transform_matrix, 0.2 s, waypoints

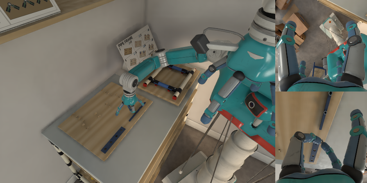R 398 -452 905, 0 0 -100, 12 99 0, 5, tips 0 -9 111, 80 0 120, 0 9 111, -79 0 120. L 417 -17 1391, 0 0 -100, 0 -100 0, 126, tips 0 73 123, 73 0 123, 0 -73 123, -73 0 123. Base. Camera 679 60 1616, -39 -60 -70, -84 54 0
right matrix: -0.993 0.118 0.000 0.398 0.118 0.993 0.001 -0.452 0.000 0.000 -1.000 0.905; gripper: 0.005; thumb: 0.000 -0.009 0.111; index: 0.080 0.000 0.120; middle: 0.000 0.009 0.111; ring: -0.079 0.000 0.120
left matrix: 1.000 0.000 -0.004 0.417 0.000 -1.000 0.002 -0.017 -0.004 -0.002 -1.000 1.391; gripper: 0.126; thumb: 0.000 0.073 0.123; index: 0.073 0.000 0.123; middle: 0.000 -0.073 0.123; ring: -0.073 0.000 0.123
base: 0.000 0.000 0.000

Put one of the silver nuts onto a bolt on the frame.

right matrix: -0.993 0.118 -0.001 0.399 0.118 0.993 0.001 -0.452 0.001 0.001 -1.000 0.905; gripper: 0.001; thumb: 0.000 -0.006 0.108; middle: 0.000 0.004 0.107
left matrix: 1.000 0.000 -0.004 0.419 0.000 -1.000 0.002 -0.017 -0.004 -0.002 -1.000 1.391
base: -0.008 0.000 -0.003
